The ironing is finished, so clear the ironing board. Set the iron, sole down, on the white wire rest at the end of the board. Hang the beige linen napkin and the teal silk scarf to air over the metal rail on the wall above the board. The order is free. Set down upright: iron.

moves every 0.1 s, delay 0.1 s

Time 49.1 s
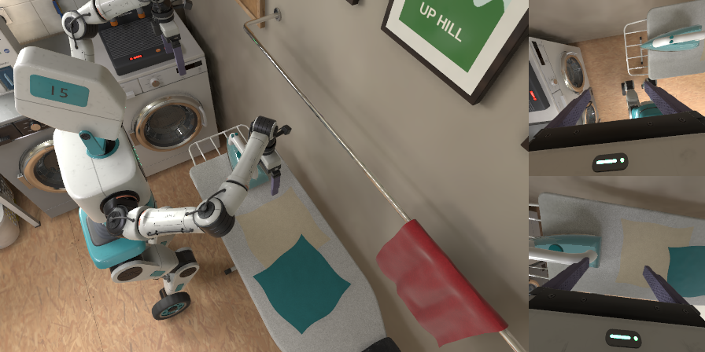C556 R501759420500600500547500412128e468703353 L419708513500600500547500412128e349669511

hold
R501501495500502500500 L503502498500498500500
R502503488500505500495 L506504494500495500500
R504507477500509500500 L512507488500491499500e508503503
R505510466500514500492 L517511483500487499500e513506506
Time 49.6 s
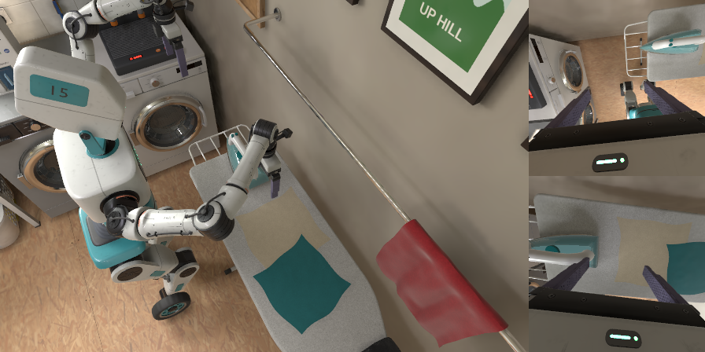C556 R501760416500600500542500409123e468703351 L421709511500600500552500415128e350668511

R506511459500516500500 L521513480499484499500e516506505
R506511456500517500496 L523514479499482498500e518506503
R507512456500518500500 L523514478500482498500e518504498
R507513456499519501496 L523514478500482498500e516500492
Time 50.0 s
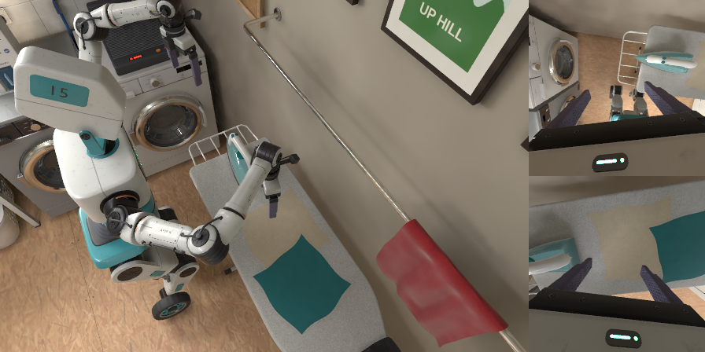C556 R504765398501600501518501402115e465707336 L430715503502600499572498431128e357671513

R507512456499518501500 L523514478499482498500e517500491
R506512455500518500496 L522514479499482498500e518503494
R506512455500518500500 L523514479499482498500e519502491
R507512455499518500496 L523514478499482498500e518499486
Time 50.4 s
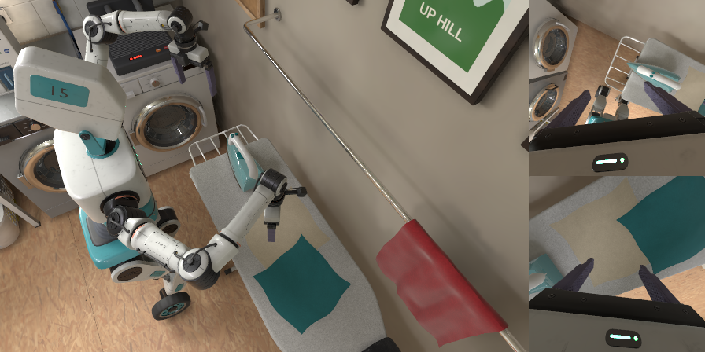C556 R507771378500600501490501401107e460713323 L441721493504600500588496454128e365672509

R507512456499518500500 L523515478499482498500e517498483
R507512456500518500496 L523514478499482498500e519501485
R507512455500518500500 L523514479500482498500e520503486
R507512456499518500496 L523514479500482498500e520503484
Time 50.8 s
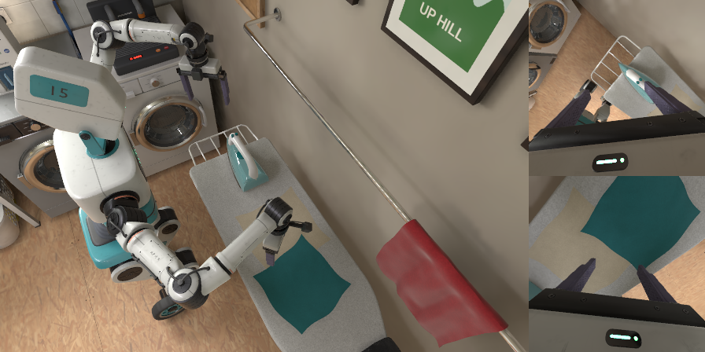C556 R510776358500600501462501407099e453720312 L451728483506600501598494480128e374672502

R506512456499518500500 L522514479499482499500e519503481
R506512455499518500496 L522514479499482498500
R507512456499517500500 L523514478500483498500
R507511459500517500500 L523515478500483498500e523512485
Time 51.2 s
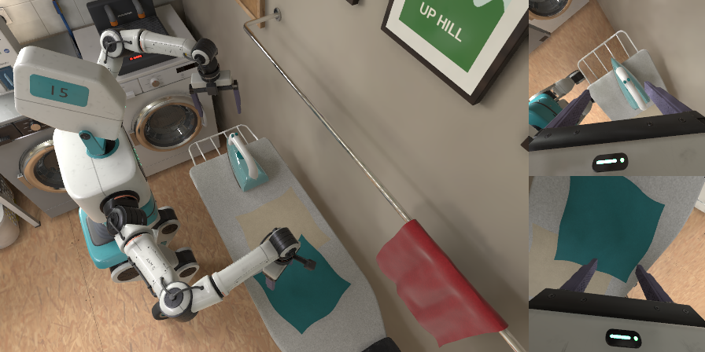C556 R513782338500600500438500422091e448726306 L461734474508600502599492509128e383673494

R505509466500514500500 L523515479499482498500
R503507476499510500500 L522515480499482498500
R502504486499506500500 L521520481500483498500e521516484
L521528482500485498500e523522492
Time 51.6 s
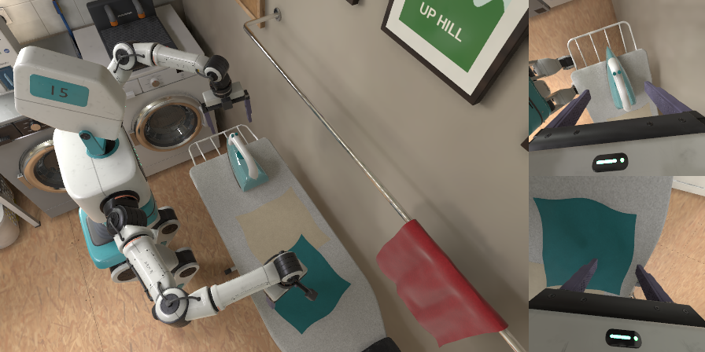C556 R515785325500600500424500435091e445729303 L471741464508600504593491536128e393679486

L516530489499490499500e518519498
L508525496499496499500e509510502
R500499500 L503515499500499499500e503504503
L501506500
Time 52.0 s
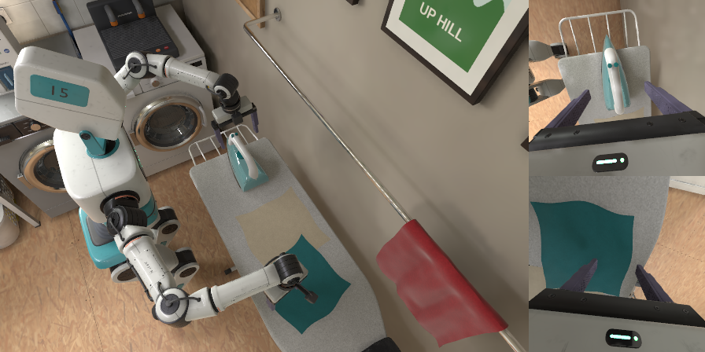C556 R516785325500600500424500435091e445729303 L477753460509599505588490547128e401686484

hold
hold
L500501500
L501508499
L502517498500499500500
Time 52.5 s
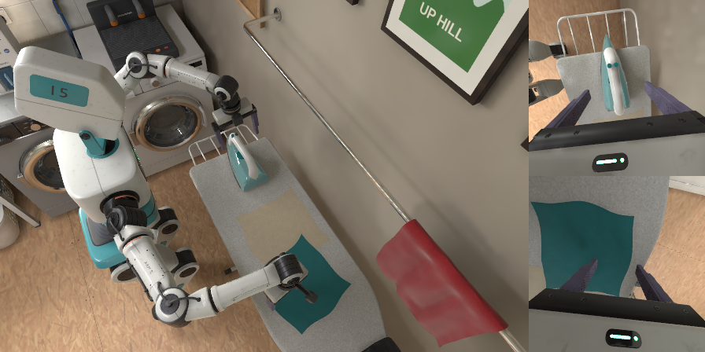C556 R516785324500600500424500435091e445729303 L477754460509599505588489547128e401687484

L502524497
L503527497
L503525497e508513506
L502521497500499500500e506512506
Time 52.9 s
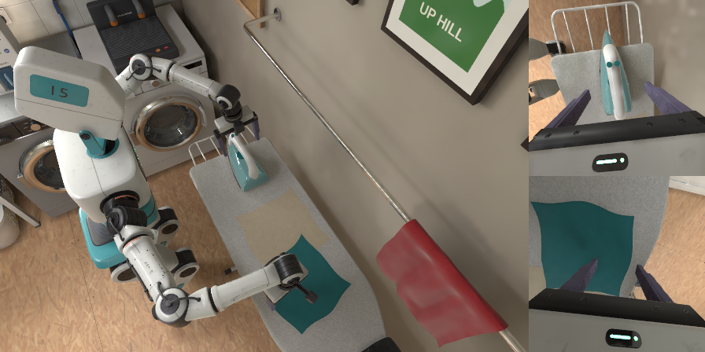C556 R516785324500600500424500435091e445729303 L478763459509599505587490548128e403690485

L501512499
hold
hold
hold
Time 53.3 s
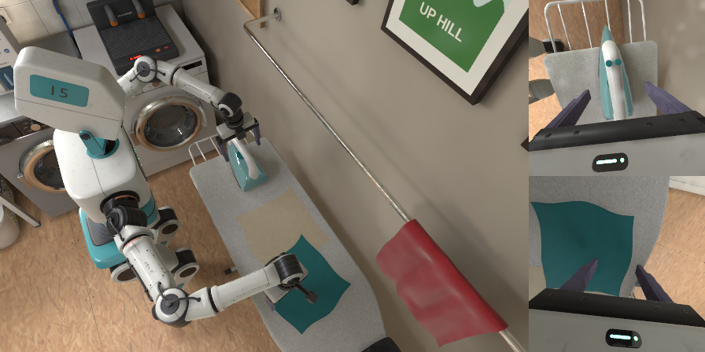C556 R516785324500600500424500435091e445729303 L479769459509599505587489549128e405693486

L500500500500500500460
L500500500500500500460
L500500500500500500460
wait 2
L500499500500500500460
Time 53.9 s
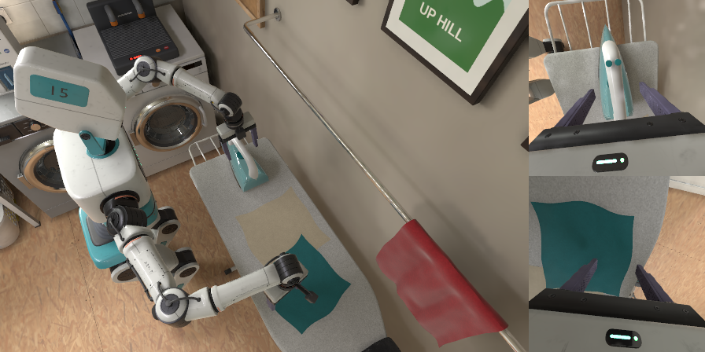C556 R516785324500600500424500435091e445729303 L479769459509599505587489549094e405693486

L500500500500500500460
L500500499500500500460
L500500500500500500460
L500500500500500500460
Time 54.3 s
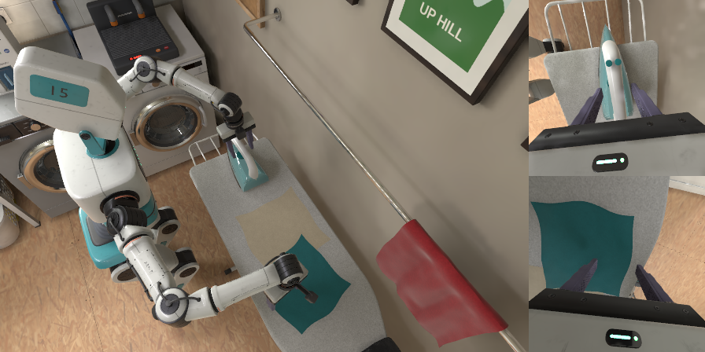C556 R516785324500600500424500435091e445729303 L479769458509599505587489549057e405693486

L500500500500500500460
L500500500500500500460
L500500500500500500460
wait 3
L500500500500500500460
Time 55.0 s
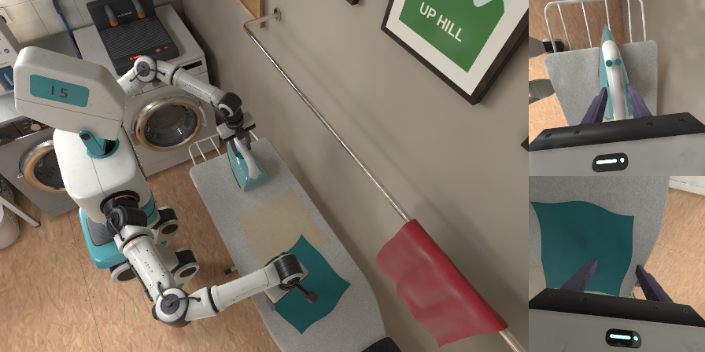C556 R516785324500600500424500435091e445729303 L479769458509599505587489549034e405693486

L499500500500500500471
hold
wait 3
L498492502500502500500
L495484504500506500500
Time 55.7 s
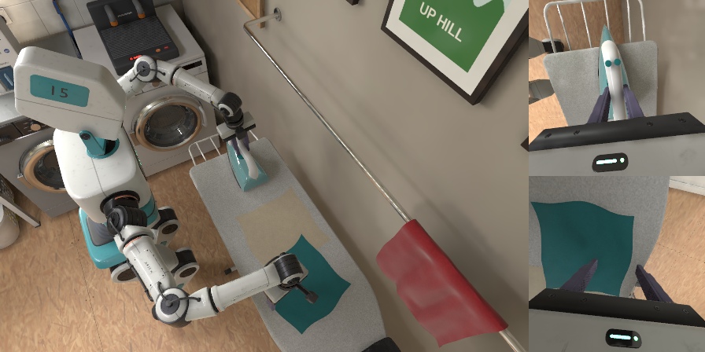C556 R516785324500600500424500435091e445729303 L479769459509599505587489548029e405693486

L493476508500510500500
L490471511500513500500
L489478512500516500500
L489487513501517500500
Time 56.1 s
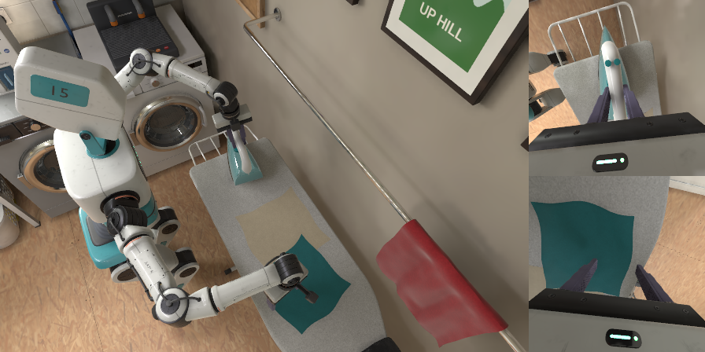C556 R516785324500600500424500435091e445729303 L475761462510599503594490532029e401690491

L488493512501517500500
L488495511500517500500
L488496511500516500500
L488497512500516501500
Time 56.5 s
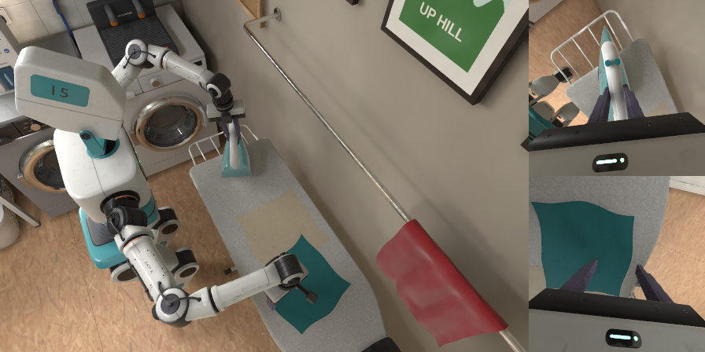C556 R516785325500600500424500435091e445729303 L470760468511599500599489505029e396688500

L488497512500517501500e490500516
L488497511501517500500e489500515
L488496512501517500500e489501515
L488497512500517500500e490502516
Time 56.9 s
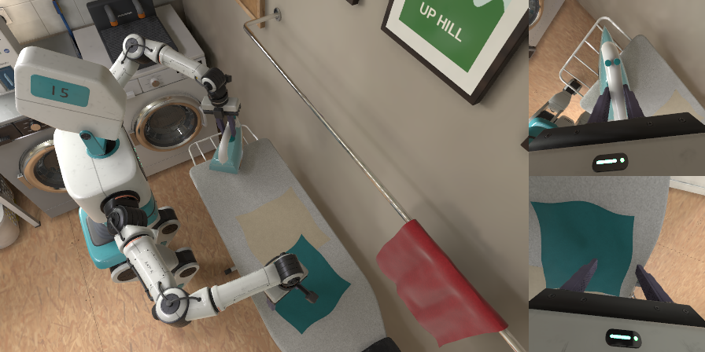C556 R516785325499600500424500435091e445729303 L465760473510599498597489478029e392689508

L488497512500517500500e490502516
L488497511501517500500e490503514
L488497511501516501500e491504513
L488497512500516501500e490504513
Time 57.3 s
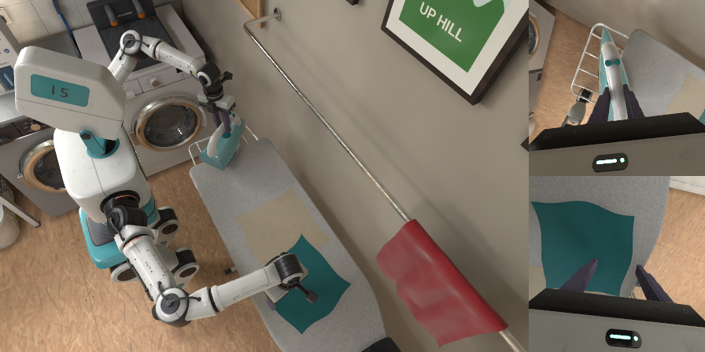C556 R516785325500600500424500435091e445729303 L460761479509599495587490453029e387691515

L488497512500517500500e489504514
L488497512500517500500e489504513
L488497511500517500500e490504512
L489497511501517500500e490505511
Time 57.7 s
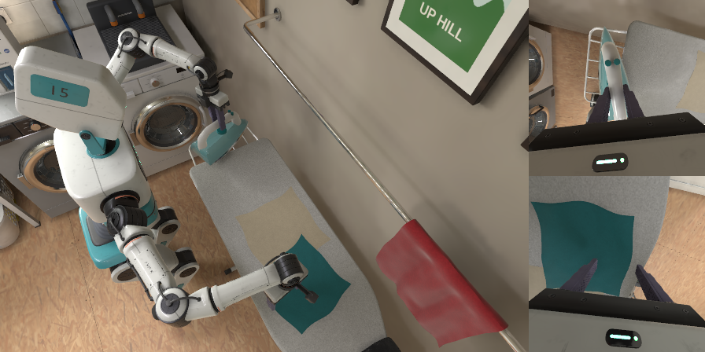C556 R516785325500600500424500435091e445729303 L455761484507599492572490431029e383693522

L488499512501516500500e490505511
L489502511500515500500e491506511
L491510508500512500500e494508510
L494517505500508500500e497509508
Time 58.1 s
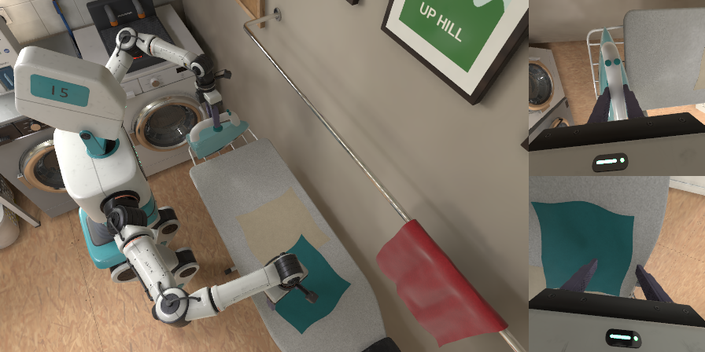C556 R516785325500600500424500435091e445729303 L450763489505599491552489415029e379697527

L497518502e499507505
L499515501e501505502
L500510500e501503501
L499506499e501503501
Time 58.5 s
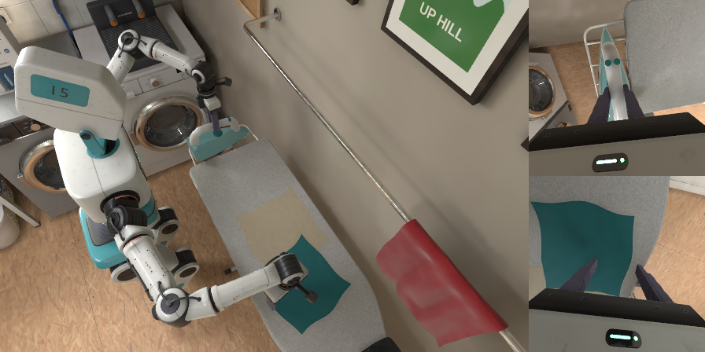C556 R516785325500600500424500435091e445729303 L449773490505599491548490413030e379700530

L499502499e502502500
L499500500e500500500
hold
hold
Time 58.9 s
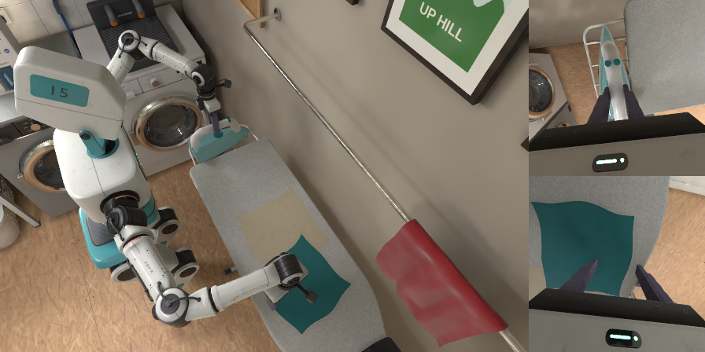C556 R516785324500600500424500435091e445729303 L449774490505599491548489413029e379701530

L500503500500501500540
hold
hold
hold
hold
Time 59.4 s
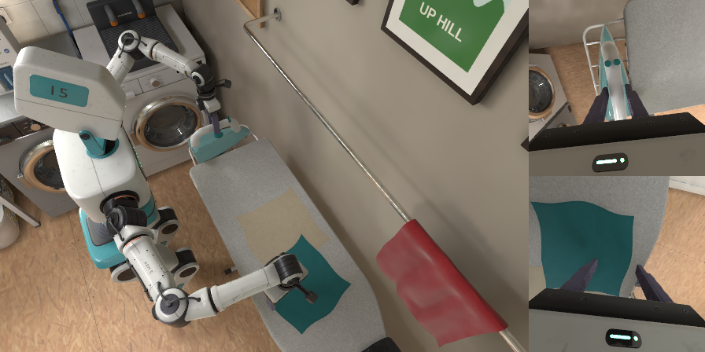C556 R516785324500600500424500435091e445729303 L449774490505599491548489413050e379701530

hold
L499496501
L499488501
L499477502
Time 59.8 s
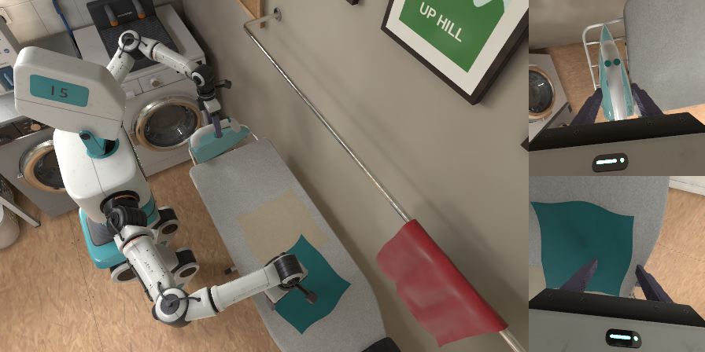C556 R516785324500600500424500435091e445729303 L449774490505599491547490412069e379701530

L498466503
L494458504e491483495
L487456504e487481496
L482458504e483484499
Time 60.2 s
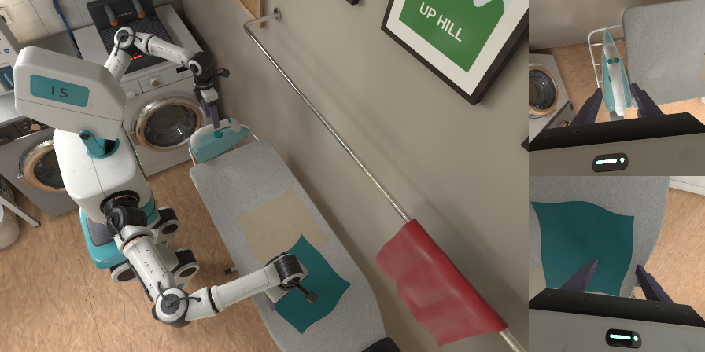C556 R516785324500600500424500435091e445729303 L447760491505599491547489412069e376696529

L478462503
L478469502500500501500
L483478501
L491488501
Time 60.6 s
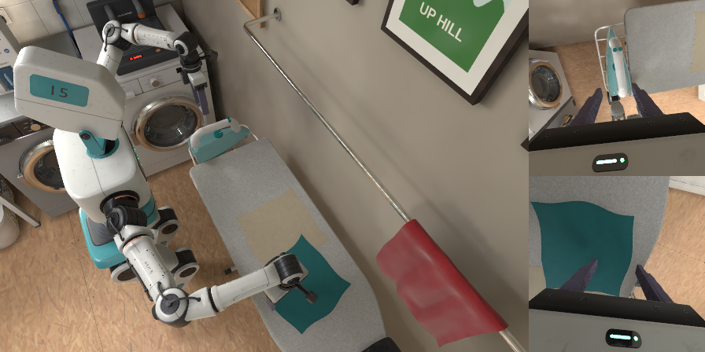C556 R516785324500600500424500435091e445729303 L438743492506599491547489412069e368690529

L497496501
hold
L500500500
hold
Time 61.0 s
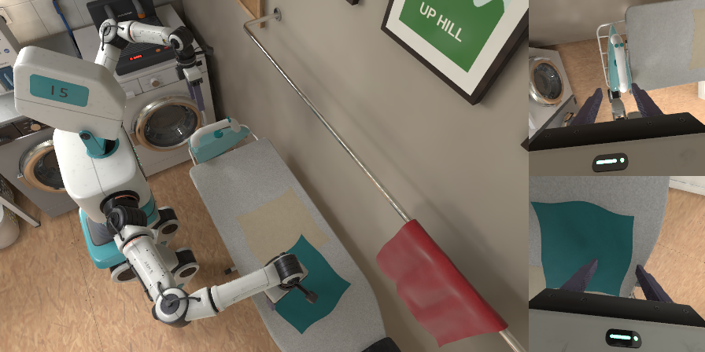C556 R516785324500600500424500435091e445729303 L436740493505599491547490412069e366690529

R500505501
R500513502500499500500
R500519502
R500520501
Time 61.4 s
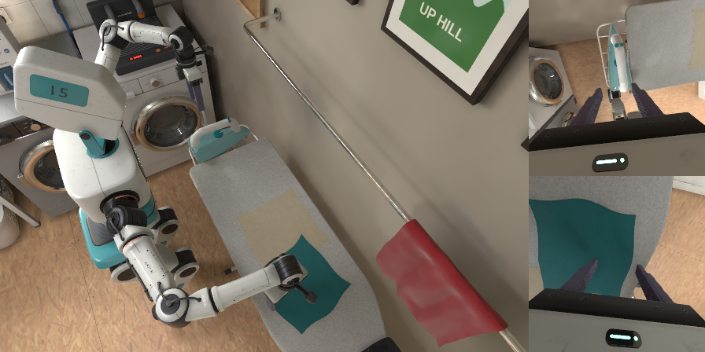C556 R516789325500600500424500435091e445729303 L436740493505599491547490412069e366690529

R501517501
R500514500
R500509500
hold
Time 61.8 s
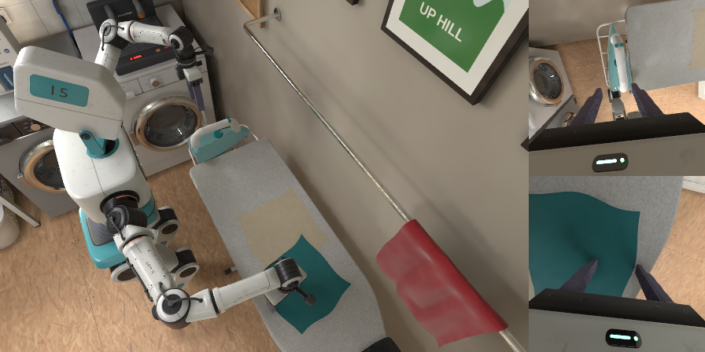C556 R516796325500600500424500435091e444731303 L436740493505599491547490412069e366690529

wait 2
R500502500
R500502500500500500460
R500502500500500500460
R500502500500500500460
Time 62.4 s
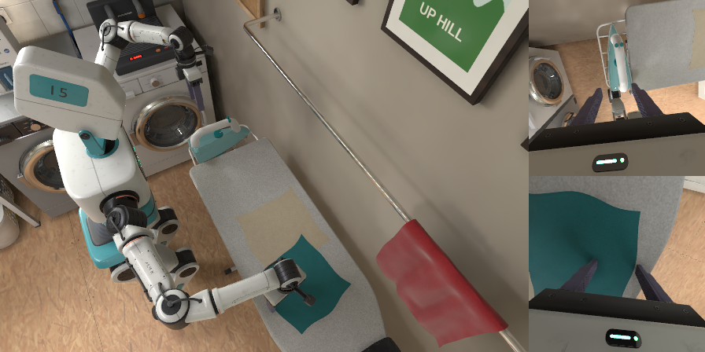C556 R516796325500600500424500435091e444731302 L436740493505599491547490412069e366690529

hold
R499502499499500501490
R499502498499500501490
R500502500499500501460
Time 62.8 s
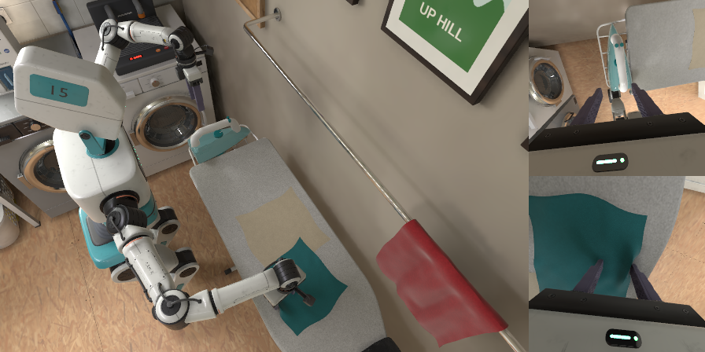C556 R516796325501600500424501435067e444731302 L436740493505599491547490412069e366690529

R500502500499500501460
R500502499500500501460
R499502498500500501490
R499502498499500501490
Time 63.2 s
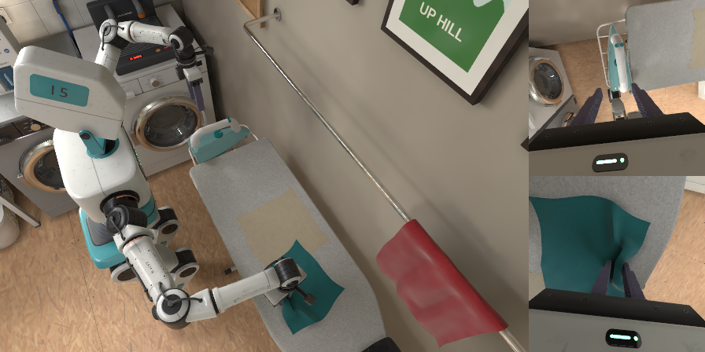C556 R516796326500600500424501435020e444731302 L436740493505599491547490412069e366690529

R499502499499500500490
R500502500500500500490
R500502499500500501491
R500502499500500501491
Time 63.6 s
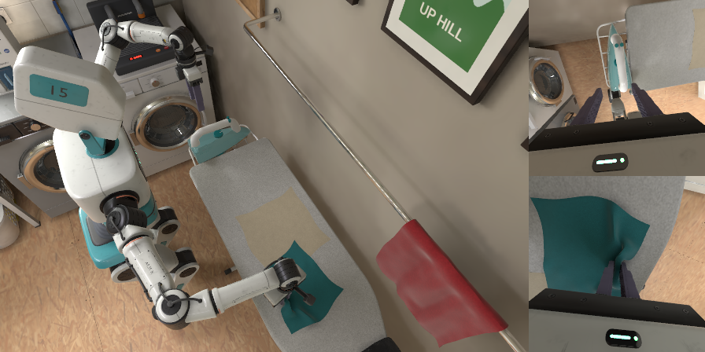C556 R516796325500600500424500434017e444731302 L436740493505599491547490412069e366690529

R500502499500500500492
hold
R500502500500500500495
hold
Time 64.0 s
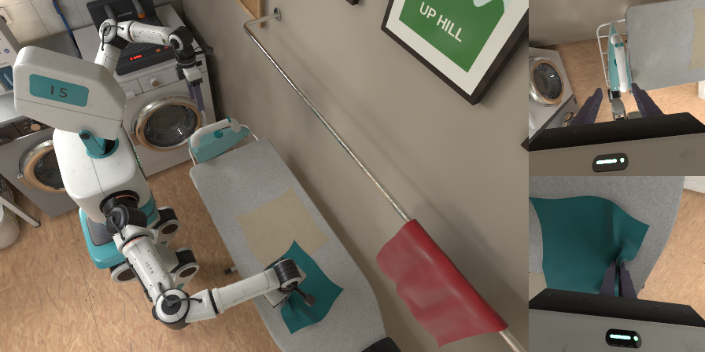C556 R516796325500600500424500434008e444731302 L436740493505599491547490412069e366690529

hold
hold
hold
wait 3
R503493501
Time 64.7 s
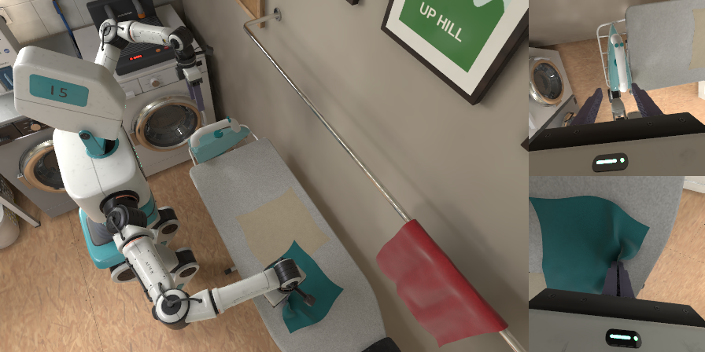C556 R516796325500600500424500434003e444731302 L436740493505599491547490412069e366690529

R505483503
R507471505500500499500
R508461507501500498500
R508456510502501497500
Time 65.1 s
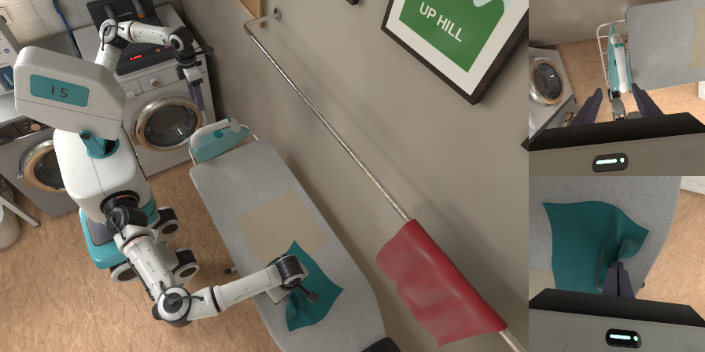C556 R517789326501600501424501434003e446729304 L436740493505599491547490412069e366690529

R506454513503502495500
R503452516505503492500e497491499
R501450518507503490500e493493496
R501449519508504489500
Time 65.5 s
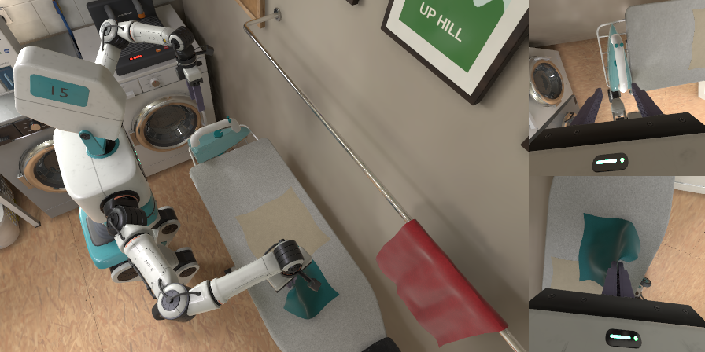C556 R520769332509599506423511437003e447725305 L436740493505599491547490412069e366690529

R501450520508504489500
R500449520508504488500
R500448520509504488500
R500449520509503488500
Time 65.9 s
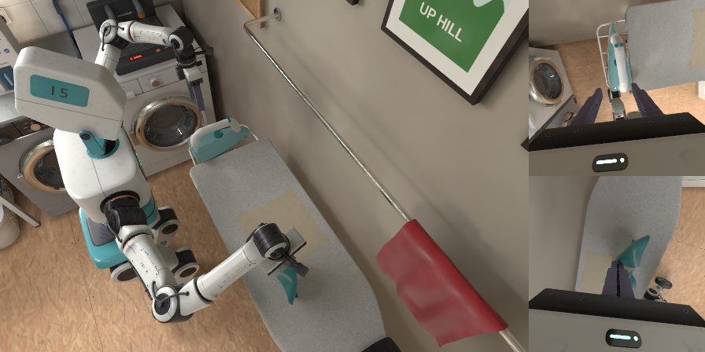C556 R520746341527595516423532444003e445723304 L436740493505599491547490412069e366690529

R501449520508503488500
R501448520508504488500
R500448520508504489500e499484504
R500450519508504489500e497483503
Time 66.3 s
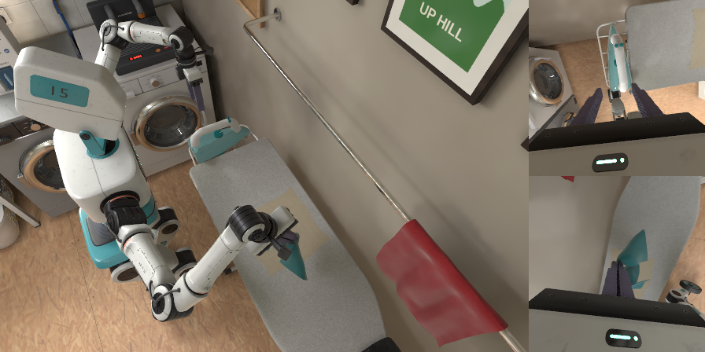C556 R520722350545585526428552454003e445718305 L436740493505599491547490412069e366690529

R501453517508503489500
R500464513506502492500
R500476508504502494500
R501488504
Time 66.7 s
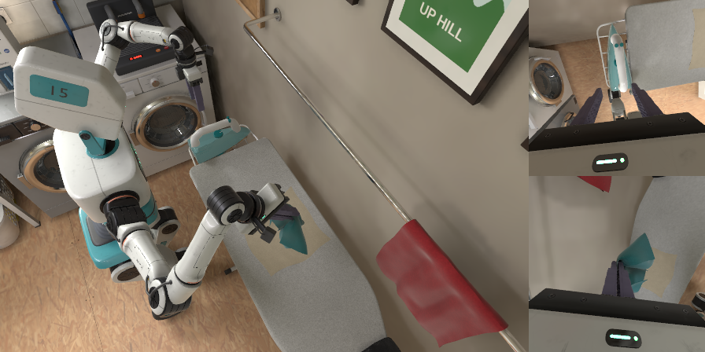C556 R520702357558574532435567464003e445711307 L436740493505599491547490412069e366690529

hold
hold
R500500500
hold
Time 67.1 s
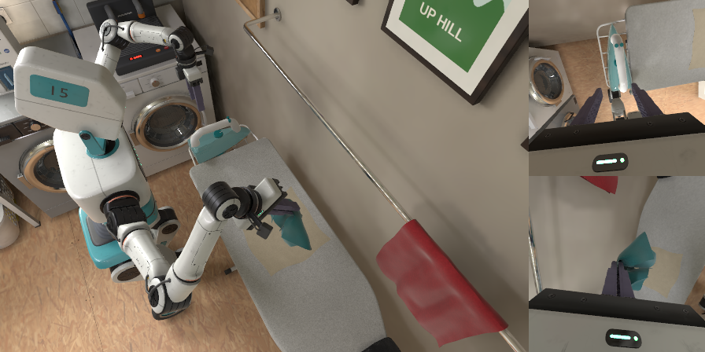C556 R520699358561572533437569466003e445711307 L436740493505599491547490412069e366690529

hold
hold
hold
hold
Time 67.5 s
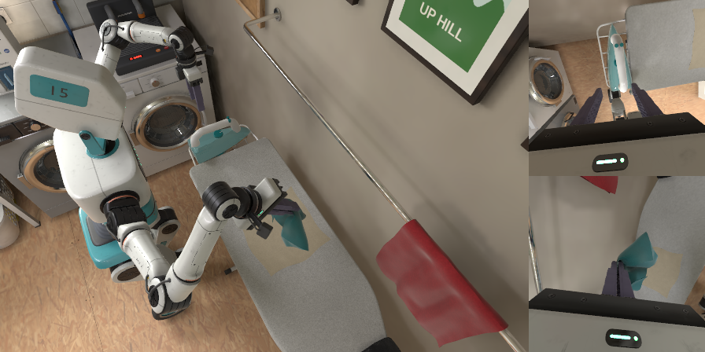C556 R520699358561572533437569466003e445711307 L436740493505599491547490412069e366690529

hold
hold
hold
hold
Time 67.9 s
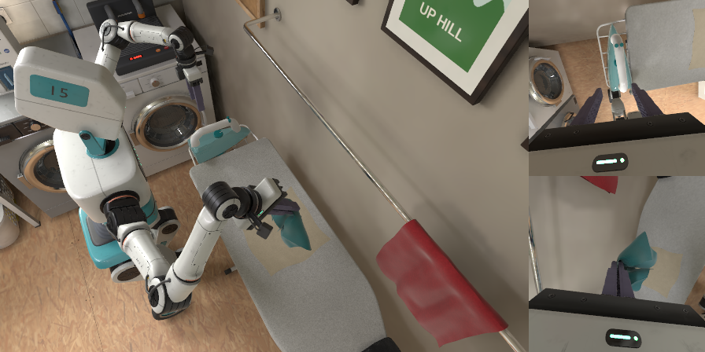C556 R520699358561572533437569466003e445711307 L436740493505599491547490412069e366690529

hold
hold
hold
hold
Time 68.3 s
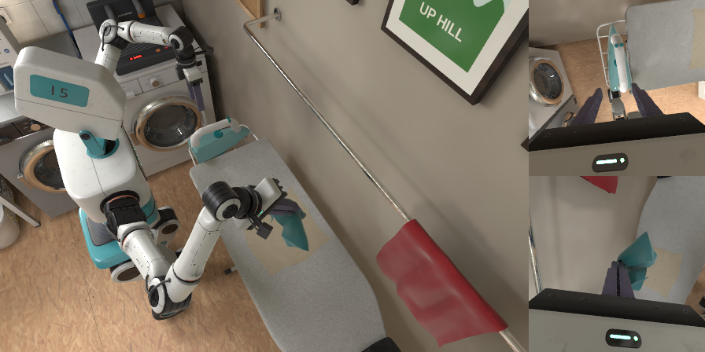C556 R520699358561572533437569466003e445711307 L436740493505599491547490412069e366690529

hold
hold
hold
hold
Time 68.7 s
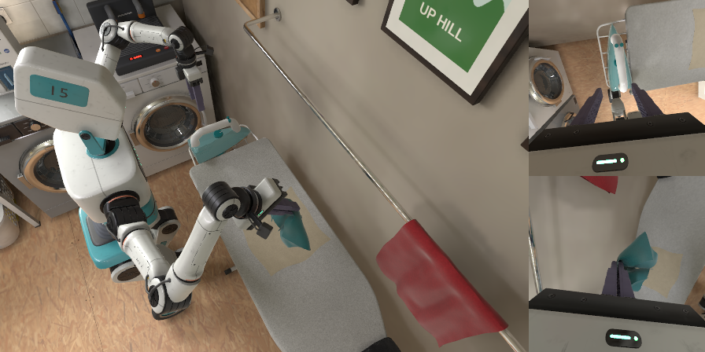C556 R520699358561572533437569466003e445711307 L436740493505599491547490412069e366690529

hold
hold
hold
hold
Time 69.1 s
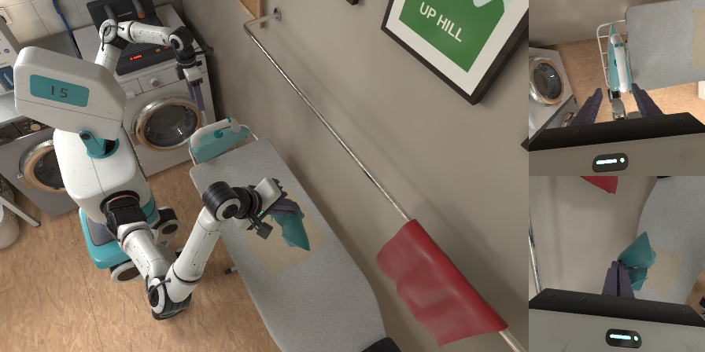C556 R520699358561572533437569466003e445711307 L436740493505599491547490412069e366690529

hold
hold
hold
hold
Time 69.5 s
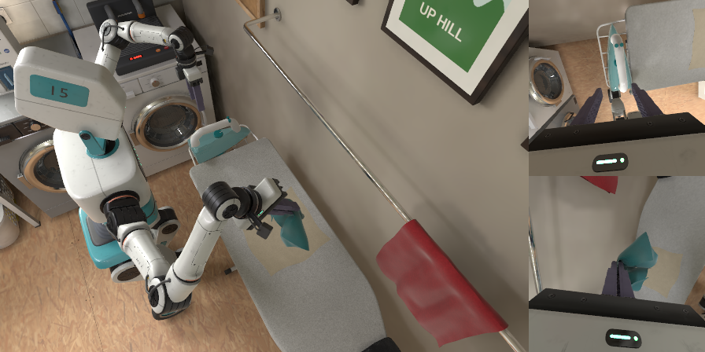C556 R520699358561572533437569466003e445711307 L436740493505599491547490412069e366690529

hold
hold
hold
hold
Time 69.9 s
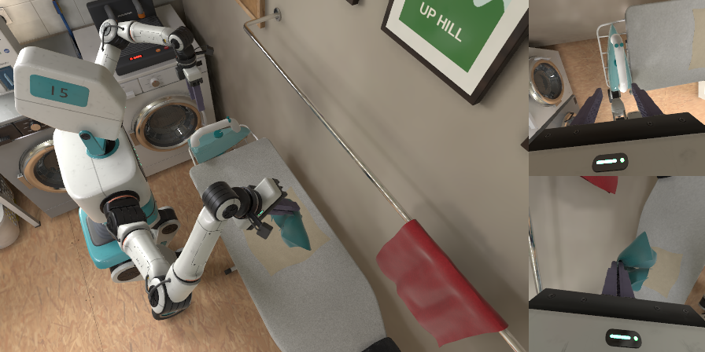C556 R520699358561572533437569466003e445711307 L436740493505599491547490412069e366690529

hold
hold
hold
hold
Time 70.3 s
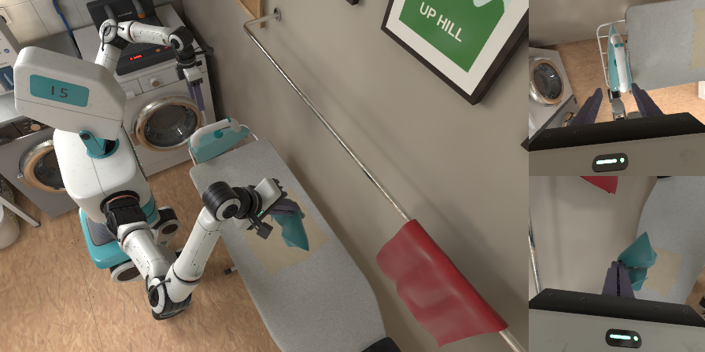C556 R520699358561572533437569466003e445711307 L436740493505599491547490412069e366690529

hold
hold
hold
hold
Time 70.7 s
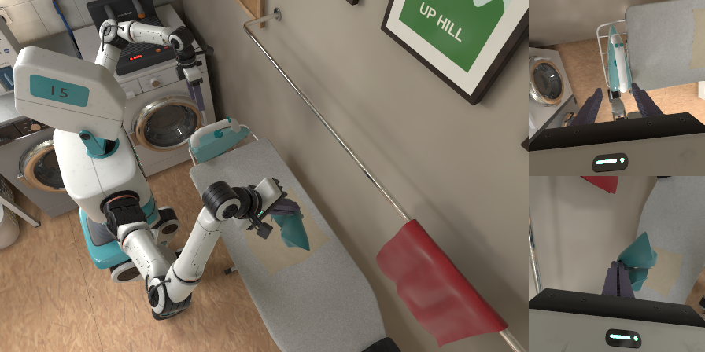C556 R520699358561572533437569466003e445711307 L436740493505599491547490412069e366690529

hold
hold
hold
R501491502502500497500
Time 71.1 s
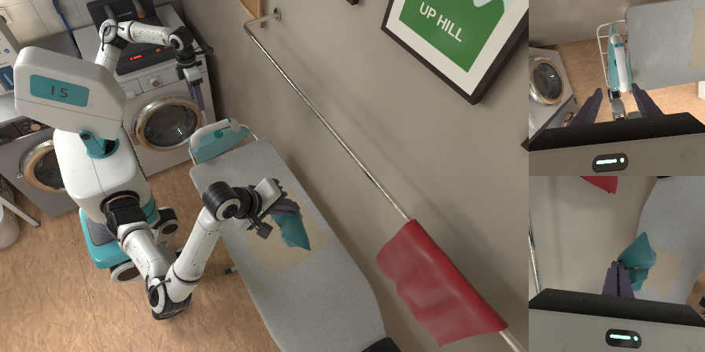C556 R520699358561572533437569466003e445711307 L436740493505599491547490412069e366690529

R502479505503500494500
R502466508505500491500
R503455511506500488500
R503448512507500486500
